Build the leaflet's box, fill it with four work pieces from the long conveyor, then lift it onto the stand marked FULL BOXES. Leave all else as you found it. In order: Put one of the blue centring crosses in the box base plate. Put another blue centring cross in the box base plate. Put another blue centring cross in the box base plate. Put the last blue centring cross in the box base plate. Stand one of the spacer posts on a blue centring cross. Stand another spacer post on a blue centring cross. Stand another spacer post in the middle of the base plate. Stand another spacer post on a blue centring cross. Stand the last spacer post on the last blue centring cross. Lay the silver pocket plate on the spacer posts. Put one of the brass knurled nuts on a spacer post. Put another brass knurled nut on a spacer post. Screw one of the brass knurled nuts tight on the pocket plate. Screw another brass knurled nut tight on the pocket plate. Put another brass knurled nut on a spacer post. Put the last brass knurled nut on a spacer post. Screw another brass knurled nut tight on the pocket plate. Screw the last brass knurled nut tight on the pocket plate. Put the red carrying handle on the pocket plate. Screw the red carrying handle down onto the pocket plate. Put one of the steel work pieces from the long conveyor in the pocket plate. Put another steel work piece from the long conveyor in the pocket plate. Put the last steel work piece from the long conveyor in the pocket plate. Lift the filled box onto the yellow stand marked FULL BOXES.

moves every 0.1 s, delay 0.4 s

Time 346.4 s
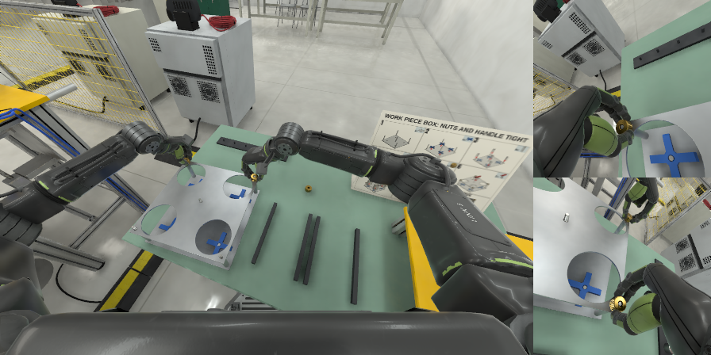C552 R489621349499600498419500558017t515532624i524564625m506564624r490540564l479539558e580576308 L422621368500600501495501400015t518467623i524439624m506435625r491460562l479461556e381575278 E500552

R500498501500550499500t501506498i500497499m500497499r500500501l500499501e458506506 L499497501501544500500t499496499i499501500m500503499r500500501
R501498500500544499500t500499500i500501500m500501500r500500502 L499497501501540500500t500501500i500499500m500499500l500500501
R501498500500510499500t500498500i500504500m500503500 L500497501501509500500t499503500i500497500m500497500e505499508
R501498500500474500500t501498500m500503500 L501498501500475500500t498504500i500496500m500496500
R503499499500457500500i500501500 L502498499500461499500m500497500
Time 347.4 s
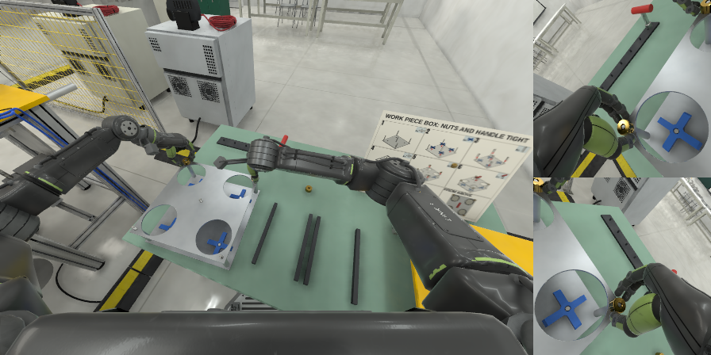C552 R489621349499600498475501597024t515528624i524566624m506567624r491540562l479539556e569580310 L422621368500600501439501421024t517472624i523435625m506432625r491460560l479461554e381573279 E500552

R501499499500459502500r499500502l500500501 L502498500500453500500i500499501r500500502
R501499499499460502500t500501500i500498500m500498500r499501502l500500502 L502498501500449500500t499499501i500500501m500502500r500500502l500500502e522510525
R501498499499458501500t500504501i500495500m500495500 L501498501499447500500t499496500i500504500m500505500
R500498500500458501500i500495500m500495500 L501498501499447500500t499495500i500506500m500505500
R500499499500482501500t500504500i500495500m500498500 L501499499500478500500t500495500i500505500m500505500
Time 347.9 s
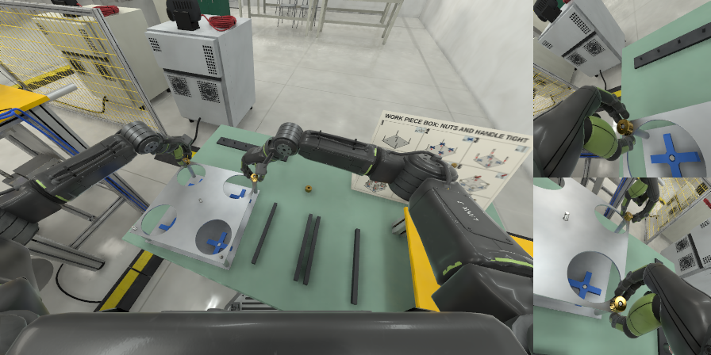C552 R489621349500600499411501546027t515526624i524568625m506568625r491540564l479539558e580574308 L422621368500600501512501401028t516474624i523433625m506432625r490460564l479461558e380574278 E500552

R501499498500517500500i499498499m500498499 L501499498500521501500t500496499i500501499m500502499
R502499497501537500500t500508497i499496498m500497498r500500498l500501498 L501498496499546501500t501487496i499504498m500505497r500500498l501499498e472488475
R501499497501541500500t502512497i499494498m500494498r500500497l501500497 L501498496500552501500t501482493i499506497m500507496r500500497e473486474
R501498499500541500500t503513496i499493498m500493497r500500497l501500497 L500498497500551500500t500483494i499508498m499509496r500500497l501500497e478486477
R501498499500540500500t504516494i498491497m499491496r500500497l501501497 L500498498500548500500t499484494i499509497m499511495r500500497l500500498
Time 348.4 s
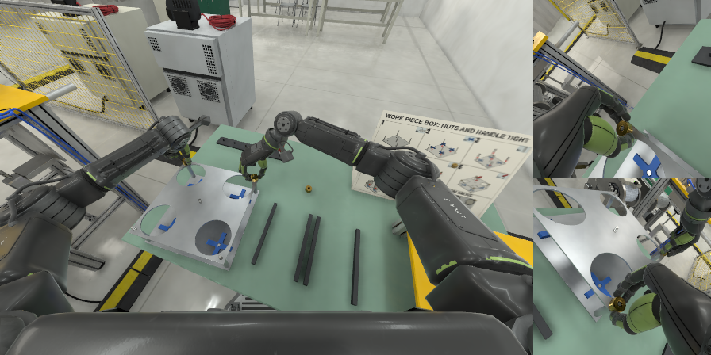C552 R488621348499600498400500503019t515530625i524564626m506564625r490540566l479539560e575574309 L422621368501600502563501422019t516471625i523438625m506436626r490460566l478461560e389578286 E500552

R500498499500541500500t504516495r500500497l501500497 L500498499501544500500t499483494i499510497m499512495r500500497l500500498
R500498499501544499500i498490497m499491497r500500497l500500498 L499497499501541500500r500500497l500500498
R500497500501546499500t503517495i499489497m500491497r500500497l500500498 L499497500501539500500i498507498r500500497l501499498
R500497500500547500500r500501497l500500498 L499497501501538500500
R500497500500548500500t501510497i499494498m500495498r500500499l500500499e462507506 L499497501501540500500t499490497i499504499m501506498r500500499l500500499
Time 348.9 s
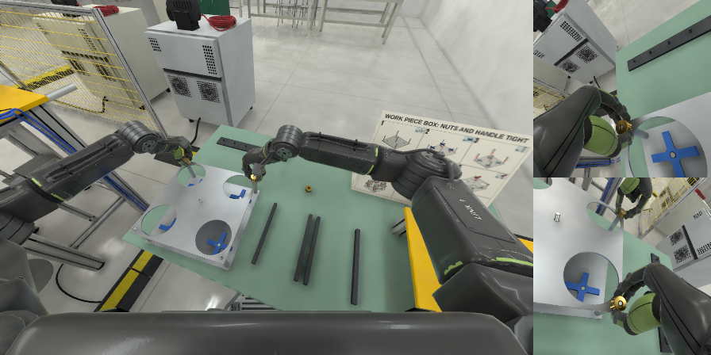C552 R489622348499600498424500565016t515532623i524564625m506563625r490540562l479540556e580573308 L422622367500600501486501401015t517467623i524439624m506436625r490460562l479460556e380573277 E500552

R500497500500548499500t500501500i499500500m499500500r500500501l500500501 L499497501501543500500t500499500i501501500m500501500r500500501l500501501
R500497499500540499500t500499500i499503500m500503500 L500497501501538499500t499502500i501498500m500498500
R500497499500522499500t500497500i500505500m500505500r500500502 L501497501501521499500t499503500i500497500m499496500
R501498499i500504500r500500501
Rt501499499i500501500 Lm500499500
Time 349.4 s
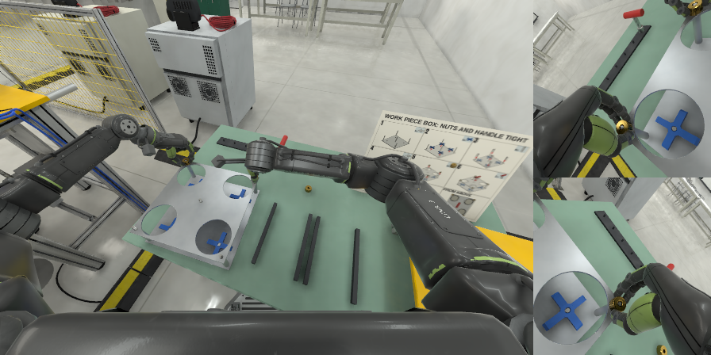C552 R488622349498600498500502600017t515531624i524563625m506562625r490540559l478540553e567578311 L422622367499600501422500437015t518467623i524439625m505436625r490460559l479460554e381572280 E500552

hold
Rt500499500i501500500m500501500r500500502l500500502 Lt499500500
Ri500501500l501499502
Rr500500502l501499502 Lt498499499
Rt500499500m501501500r500500502l500500502 L502498499
Rr500500502l500500502 Lt499498499
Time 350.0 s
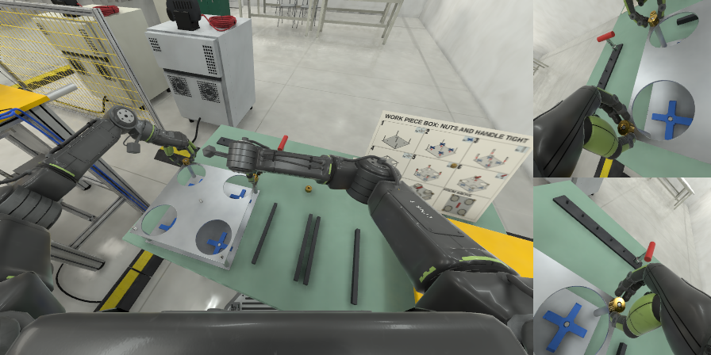C552 R488621349498600499528502596025t515527624i523567625m506567625r490540561l478540555e558580311 L422621368500600502409501459023t518472624i524436625m505433625r490460560l479460555e386573286 E500552

Rr500500502
Rr500500502l501500502
R501499499500499500500 L501498499500499500500
R501499499500483500500l500500501 L501498499499485500500t500497500
R502499499501463500500e533492500 L502499499499466500500
R502499499501454501500 L503499498500459500500t500497499
R502498499500452501500 L503498498500460499500t501497499
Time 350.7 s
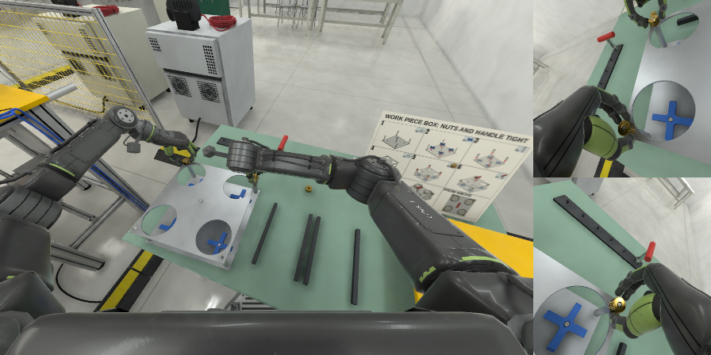C552 R488621349499600498527502596028t515526624i523568625m507569625r490540566l479539559e558580311 L422621368500600502409501459023t516472623i524436625m505433625r490460560l479460555e387573286 E500552

R502499499500451501500e532489495 L502498499500461499500
R501499500501451501500 L501499500500460499500
R501499501501455501500 L502500500499459500500
R501499500500459502500 L501500500499457500500
R501498500500461502500 L501499500500453500500t501498500e513507516
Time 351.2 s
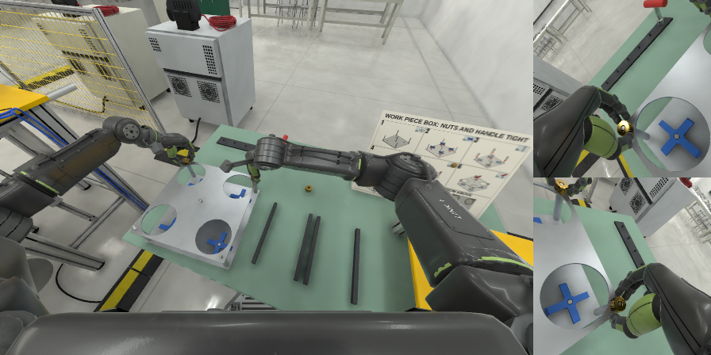C552 R489621349500600498450501587028t515526624i523568625m507569625r490540566l479539560e576575310 L422621368500600501455501411021t516470623i524436625m505433625r490460560l479460555e379571277 E500552

R501498500500461501500m500499500 L501498501500449500500t500502501i500499501m501500500r500500503l500500502
R500498499500460501500t500504500i500496500m500496500 L500498501499447500500t499505502i500503501m501504501r500500506l500501505
R500498499500459501500m500496500 L500499500499447500500t499504501m501504500
R500499499500480501500i500496500m500496500 L500499499499474501500m501505500
R501499499500514500500t500503500i501500500m500496500 L501499498500516501500t499495499i499502499m500501499e490494492
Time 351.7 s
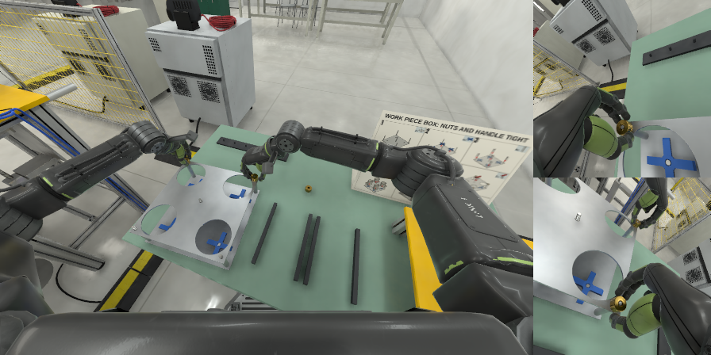C552 R489621349499600499406500534028t515526624i523568625m507569625r490540566l479539560e580571309 L422621368501600501527501404021t516470623i524436625m505433625r490460560l479460555e381573280 E500552

R502499498500535500500t500504499i500498499m500498499 L501499496500544501500t500487497i499505498m500504498r500500498l500499498
R501498497501539500500t501513496i499493498m499495497r500501498l500501498 L501498495500553501500t501481495i499508497m499507497r500500497l501500497
R500498498500539500500t503522492i498488496m499490495r500500497l501500497 L500498497500551500500t501481494i499510497m500510496l501499497
R500498499500539500500t505523491i498488496m499488495l501501497 L499499498500548500500m500511496r500500497l501499497e485488484
R500498499501540500500i498488497r500500497l501501497 L499498499501544500500t500485495r500500497
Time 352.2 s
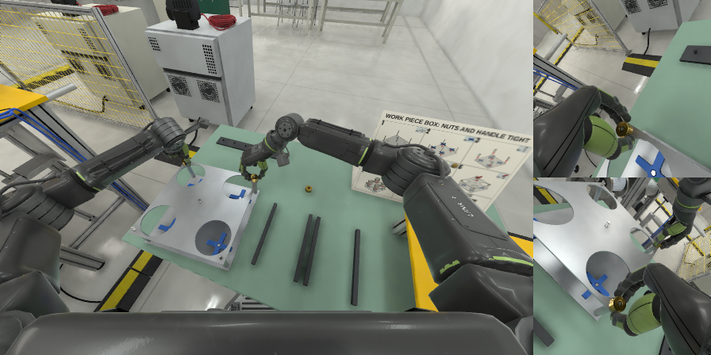C552 R488621349499600499401499512020t515530624i524565625m507563625r490540566l479539560e576572310 L422621368501600502556501417019t515472624i524439625m506436625r490460566l479461560e389576287 E500552

R500497499501543500500t505522492r500500497 L499498499501541500500t500486496i498507498m499510496l500500498
R499497499500546500500t504521492m500490496r500500497l500500498 L499498500501539500500t499488496i498506498m499508497r500500497l500500498
R499497500500547500500t504519493i499489496m500491496r500500497l500500498 L499498500501538500500i498505498m500507497l500500498
R499497500500548500500t502512497i499493498m500495498r500500499l500500499e462508506 L498498500501539500500t499493498i499503499m500504498r500500499l500500499
R499497500500548499500t501502500i500499500m500499500r500500501l500500501 L498498501501542500500t500499500i500501500m500501500r500500501l500500501
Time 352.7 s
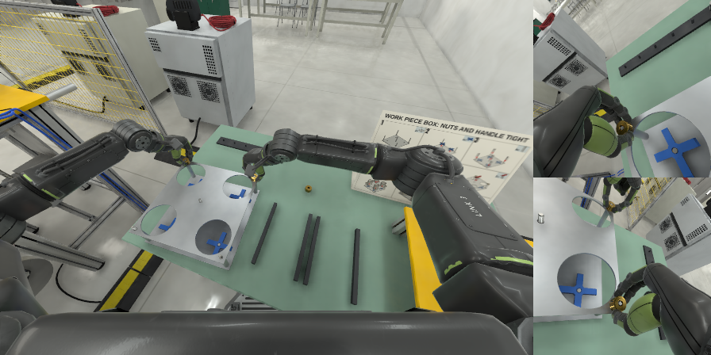C552 R488621349499600499441500581016t514532623i523564625m506562624r490540561l479540555e578572310 L422621368500600501464501407015t517468624i524441625m506437625r491460561l479460555e378570277 E500552

R500497499500542499500t501499500i500503500m500502500 L499498501501539499500t500501500i501499500m500498500r500500502
R500497499500525499500t503497499i500505500m500503499 L501498501501524499500t498503500i500497500m500496500
R501498499t502498499m500502499 Lt497504500i500496500m500495500
Lt498503500m500497500
Rt500499500r500500501
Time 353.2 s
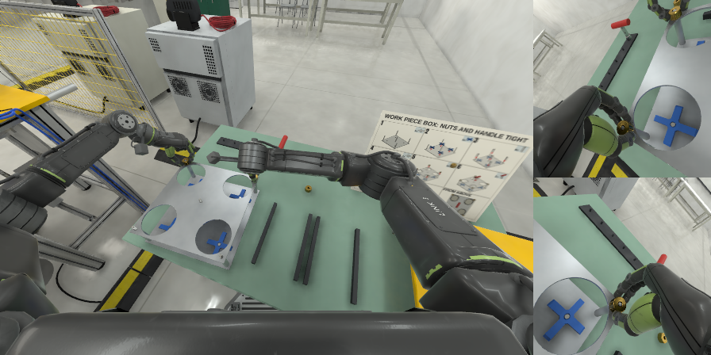C552 R488622349497600499521501598019t512530624i524564625m506564625r491540560l479540555e560577312 L422622368501600501411501454018t519470624i524439625m506436625r491460560l479460554e385572285 E500552

Rt501498501i500501500m500501501r500500502l500500502 L501498498i500497500r500500502l500500502
Rm500502501r500501503l501499503 Lt499500500i499496500
Rt501498501r499501503 L500499498t499501500l500500503
Rr499500502l500499502 L500499498r500500502
Rr500500502l500500502 Ll500500502
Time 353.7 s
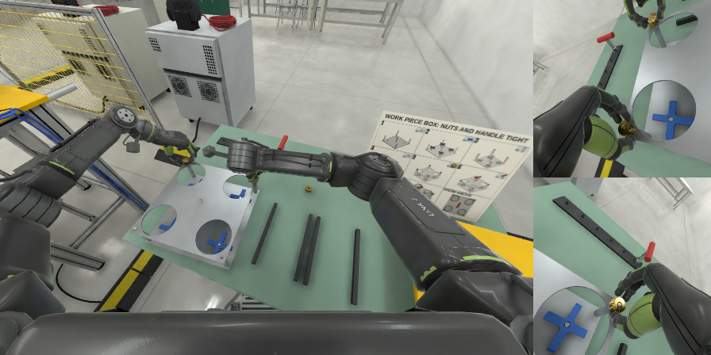C552 R488621349498600499528501596024t514528623i524568625m506566624r491540561l479540555e558578312 L422622368501600502408502460026t517474624i525435625m506432625r491460561l479460555e387572287 E500552

Lt499500500r499500502
Rr500500501 Lr499500502
Ll500501501
R501499499500488500500 L501498499500493500500e496497497
R501499499500471500500e527493500 L502498499499482500500
R502499499501461500500 L502498498500476500500l501500500
R502499499501458500500 L502499498500474500500
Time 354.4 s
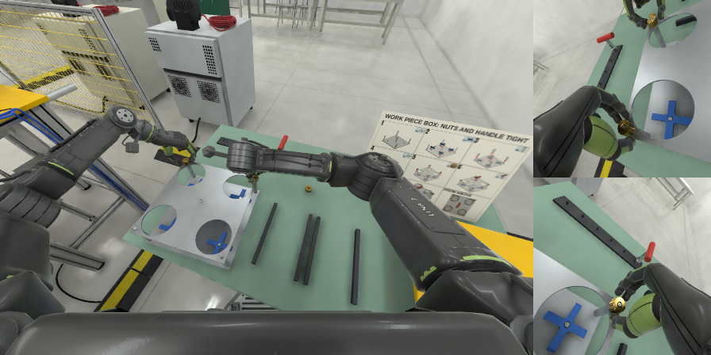C552 R488621349498600499528501596028t515525624i524569625m506568625r490541566l479539560e558578312 L421622368501600502408502461028t515475624i524432625m506432625r490460565l478460559e386572286 E500552

R502499499500458501500e531490496 L501499498500474500500
R501499500500458501500 L501498499500475500500
R501499500501458501500 L501498500500475500500
R501500499500458501500t500502500i500498500m500498500 L502498500500474500500t500498500i500503500m501502500
R502499500500459501500t500510500i500490500m500495500e507487501 L501498499500475500500t500490500i500505500m501510500
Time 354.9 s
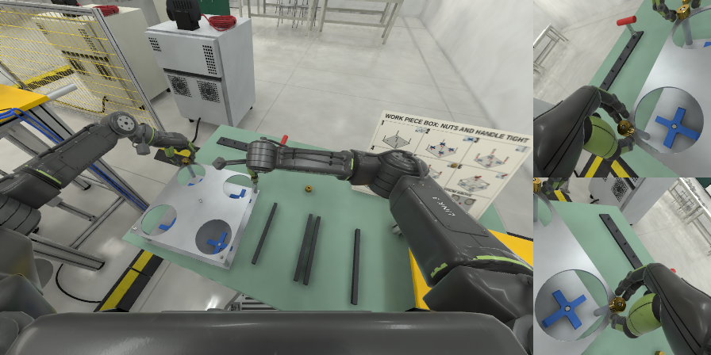C552 R488621349499600499477501597028t515525624i524569625m506568625r490540566l479539560e570575311 L422621368501600501425501434028t515475624i524432625m506432625r490460566l479461559e381571281 E500552

R502498500500460501500 L501498499500476499500i500505500m500507500
R501498500500470501500t500504500i500498500m500495500e496492503 L501499499500482499500t500496500i500505500m499500500
R500498499500486501500i499497499m500499500 L502499499500491500500t501502500i500506500m500498499
R501499499500504501500t500512496i499493498m500496498r500500499l500500499 L502499499500502500500t502492498i500503499m500506498
R501499499500522500500t501521492i498488496m500492496r500500497l500500497 L502499498500514500500t503481494i499507497m500511497r500499498l500500498
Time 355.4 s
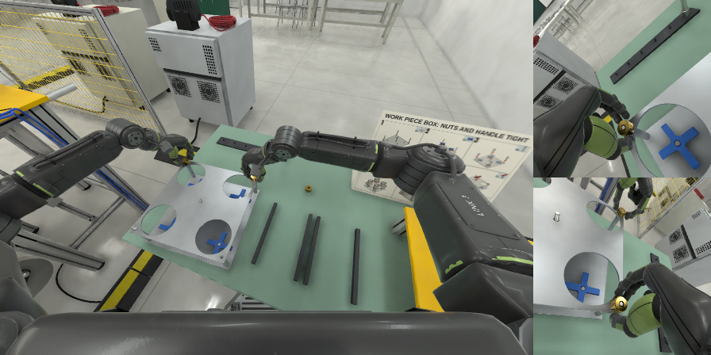C552 R488621349499600499416500554023t515528624i524565625m506566625r490540566l479539560e580569310 L422621368500600502464502407023t515472624i524434626m507435625r490460566l479461559e378569277 E500552

R501499499500534499500l501500497 L501499498500521500500t503479494r500500497
R500498499500539500500t503520492i498488496m500491496r500500497 L501499499500523500500t502479493i498508497m500511496l501500497
R501498500501540501500t505521492r500500497l501501498 L501499499500524500500t502477492i498510497m499513495r500500497
R501498501501541501500t507522492m500489495l500500498e484506504 L502499499500525501500t501478492r500500497l501499498
R501497501500542500500t509525491i497488496m499488495r500500497l500500498 L502499499501525501500m500512495l500500498
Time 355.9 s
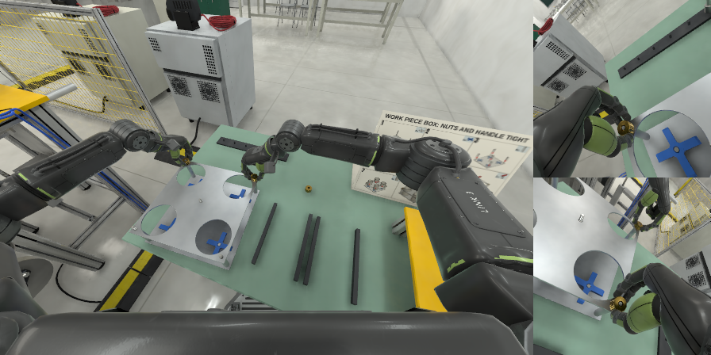C552 R488621349499600499410499543016t515532624i524563626m506563625r490540565l479539558e580566310 L422621368501600502471502404017t515470625i524438625m506437625r490460565l479461559e378569277 E500552

R501497501500543500500t510528489i496487495m499487494l500500498 L501499499501526500500t500478492i498509497r500500497l500500498e509501513
R500497500500543500500t512527489r500501497l500501498 L501499499500526500500t499480493i499507498m501510496l500500498
R501497500500543499500t514526490i497488496l500501498 L501499499500526501500t500478492i498508497m500511495r500499497l500499498
R501497500500539499500i497489496m499489495r500501498l500501498e461503504 L501498499500524500500t499481493i499507497m500510496l500499498
R500497499500524500500t517525491r500501498 L502498499500514500500t499479492i498508497r500499498l500499498
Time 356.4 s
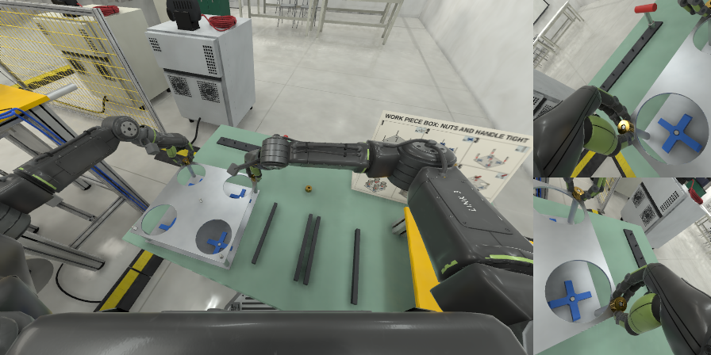C552 R488622349498600499469500595014t509533623i525561625m506563625r490540560l479540554e571569312 L422621368500600502429501430015t516468624i524439625m506438625r490460561l479460555e381570281 E500552

R501497499500509500500t519523491m500491496l500501499 Lt498477491i498509497m500511495r500499499
Rt521523492i497490497m500492497r499501499 L502498498t498474490i498510496m500513494l500499499
Rt521522492r499502499 Li498511496r500498499
Rt512516496i498493498m500494498r500501500 Lt499481493i499508497m500509496r500499499
R501497500t504505499i499498499m500498499r501500500 Lt500494499i500502500m500503499r500501500
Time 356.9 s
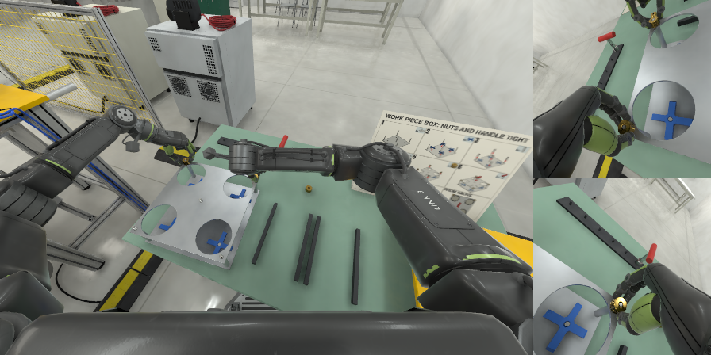C552 R488622349498600500527501596012t505534623i525560625m505561624r490541557l478541552e559571313 L422621368501600501408501460016t517469624i524438625m506438625r490459557l478459552e386571287 E500552

Rt499499500i500501500m500501500r501499500 Lt500501500i500498500m500499500l500501500
Rt500497500i500504500m500503500r500499500 Lt500503500i500496500m500497500
Rt501494500i500506500m500506500r500499501 Lt500505500i500494500m500494500r500500501l500501501
Rt507493500i500508499m500507500r499499502l500498504 Lt499505499i500494500m500494499r500500504l501502503
Rt509494501i499505500m501503501r500499506l500499504 Lm500496500r500501503l501501505
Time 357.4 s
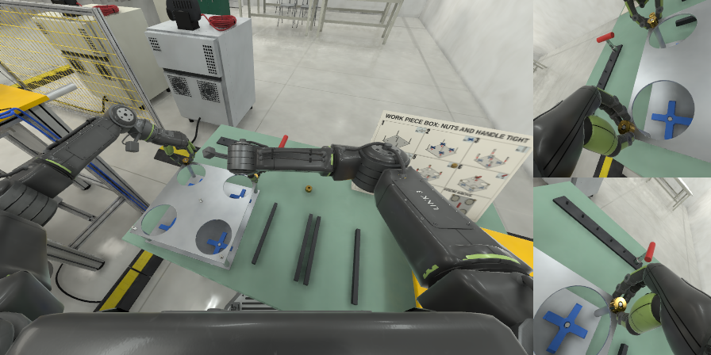C552 R488622349499600500528501596013t505533623i525560625m505562624r490543556l478542551e558571313 L422621368501600501408501460016t517469624i524438625m506438625r490458556l478458551e386571287 E500552

Rt507498501m501501501r500499504l501498506 Lt499501500i500499500r500501506l501501503
Rt504500501l501499504 L500499499501496500500l500500502
Ri499500500r500500502l501499503 L501499499500481500500l500500502
Rl500500502 L501499499500466500500m500501500r500500502
Rt501500500r500500502 L501498498500461500500r500500502
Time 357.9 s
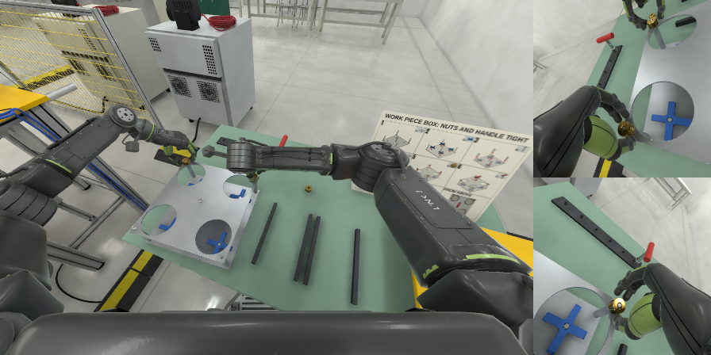C552 R488621349499600500529501596029t510524623i525569625m506569625r490541559l478540554e558571314 L422621368501600501408501460030t516476624i524431625m506431625r490460560l478461554e386571287 E500552

Rr500500502l500500501 L502498498500462500500t499496500i500502501m500504500l501500503
Rr500500502 L503499499500462499500t499493500i500506501m500506500
Rr500500502 L503499500500463499500t500489497i499504499m500505498r500499500l500500501e499507495
L502498500501471500500t500495500i500507500m500501500r500499501e503515498
L501498500501485500500t501497499i500503499m500503499
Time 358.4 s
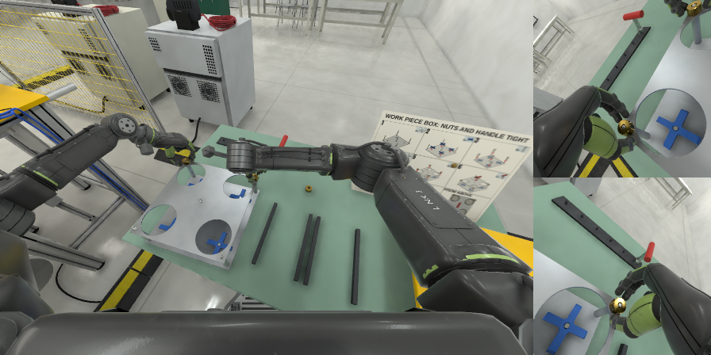C552 R488621349499600500529501596029t514524624i524569625m506569625r490540563l478539559e558571314 L422621368500600501437501422030t516475625i524431625m506431625r490460565l478461557e379569278 E500552

L501498499500504500500t503486496i499508498m500508498r500500498l500500499
L501499499500524501500t505474490i498511496m499513495l501500497
L500499499500535501500t504478493i498509497m499510496r500500497
L501498499500539500500t502478492i498510497m500510496r500500497l501499497
L501498499500540500500t499482494i499509497m500508497
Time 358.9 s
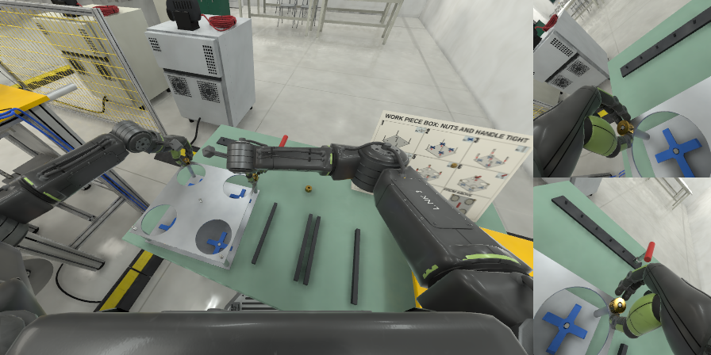C552 R488622349499600500529501596030t515524624i524569625m506569625r490540566l479539559e558571314 L422621368500600503480503402020t514470624i524438626m506435625r490459566l478461559e379572277 E500552

L501499499501541501500t496483494r499500497l500500498
L501498499501538500500r499500497l500500498
L502498499501524500500t494481493i498510497l500500498
Lt494478491i498511496m501508496r500499497l500499498
Lt494475490i498512496m501509496l500499498
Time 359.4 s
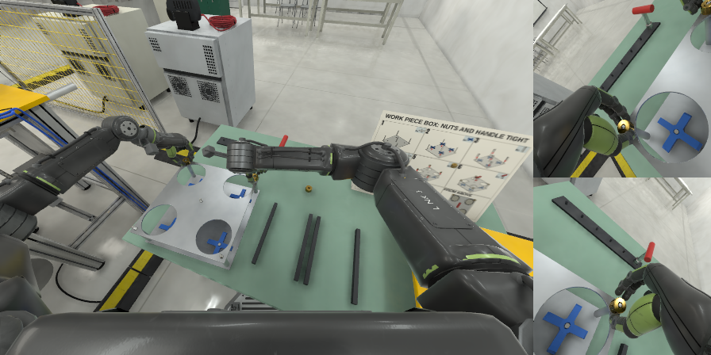C552 R488621349499600500529501596030t515524624i524569625m506569625r490540566l479539559e558571314 L422621368500600501428501430015t520467624i523438625m506437625r491460562l479460555e382572280 E500552

Lt493474489i498513495
Lt496482494i499509497m500507497
Lt498495498i500503499m500502499l500500501
Lt500501500i500498500m500499500r500500501
Lt499503500i499496500m500496500
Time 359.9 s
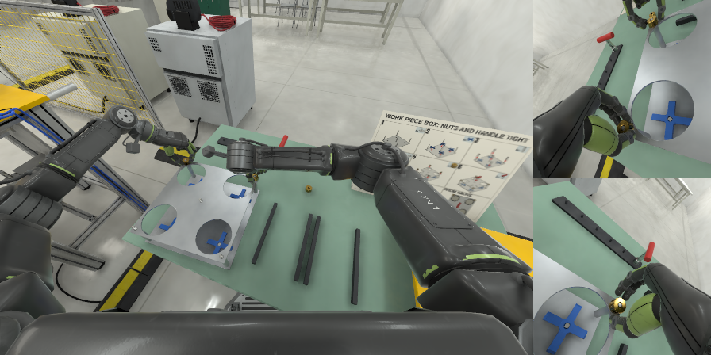C552 R488621349499600500529501596030t515524624i524569625m506569625r490540566l479539559e558571314 L422621368501600502408502460014t521467624i523439625m506438624r490459558l478459552e387574286 E500552

Lt499504500i500494500m500494500
Lt496505500i500494500m500494500r500500502l500500502
Lt494505500m500497501l501502505
L500499499t495503500r500501506
R501499499500496500500 L500499499500496500500l500500503
R501499499500481500500 L501499499499481500500r500500504l500500502
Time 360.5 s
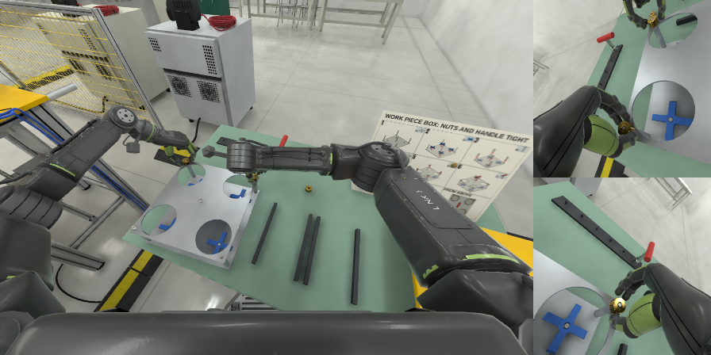C552 R488621349499600500529501596030t515524624i524569625m506569625r490540566l479539559e558571314 L422621368501600502408501460022t521471624i523435625m506435624r490459558l478459553e387573286 E500552

R501499499500465500500 L501499498499466500500m500499500r500500502l500500502
R502498498500460501500 L502498498500460500500e483492481
R502498498500460501500t500505500i500496500m500495500 L502498499500460499500t500496500i500503500m500505500r500500501
R502499499501460501500m500497500e529491495 L502499500500460499500t500495500i500504501m500503500e495504491
R501500500501460501500t500502500i500498500 L501500500500461499500t500499500i500501500e502516495
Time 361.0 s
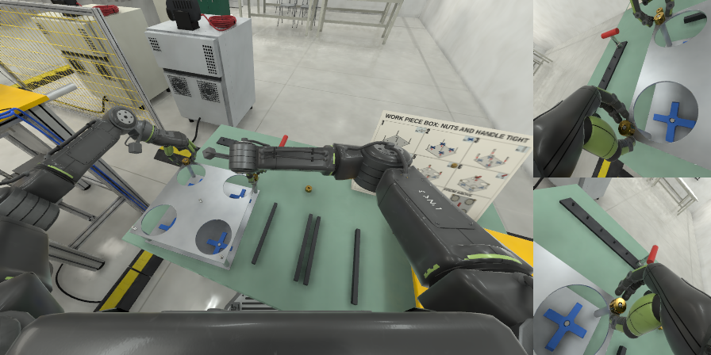C552 R488622349499600499517501598030t515524624i524569625m506569625r490540566l479539559e561571313 L422622368500600502414501449030t515476624i524431625m506432625r490460564l478460558e385573284 E500552

R501499500500473501500t500505500i500495500m500495500 L501499501500473499500t500497500i500505500m500505500
Lt500501500i500506500
R501499499500511500500t500505500i500495500m500495500 L500499499500511501500i500505500m500505500
R500499498500530500500t501509497i499496499m500496498 L500499498500530501500t500498500i500501500m500501500
R500499498500539500500t502520493i498491497m499492496r500500497l500500497 L500498499500539500500t500490498i500502499m500504498r500500499l501500499
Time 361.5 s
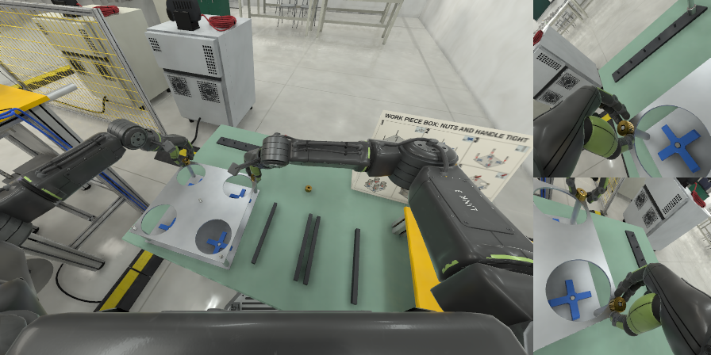C552 R488621349499600499442500581022t515528624i524566625m506565625r490540566l479539559e578566311 L422622368500600502475502403024t515473624i524434625m506434625r490460566l478461559e380575277 E500552

R500499499500541500500t505525490i498488495m499488494l501500497e468506506 L500498499500541500500t501483496i499507498m500507497r500500497l501500497
R500498499500542500500i498489496r500500497 L500498499501541500500t502477492i498512496m500510495
R501497500500542500500t511526491i498488496m499486494r500500497l501501498 L501498499501542500500t500477492i498513495m500511495r500500497l501500497
R501497499500532499500t514526490m499484493l501500498 L502498498501532500500t497478492i498514495r500500497
R501497499500515499500t517526491r499500497l500500498 L503497498501515500500t495476491i497516494m500511495l500500498
